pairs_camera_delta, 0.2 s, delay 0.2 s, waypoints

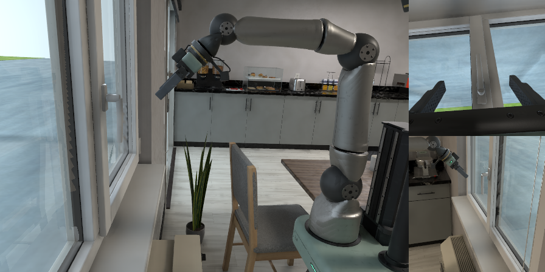R -109 -121 797, -72 68 15, 6 28 -96, 110. Camera 1447, 4 -96 -27

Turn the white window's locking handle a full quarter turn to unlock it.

position x=-22 y=+20 z=+3 rotation rx=-0.5 ry=+0.4 rz=+0.2
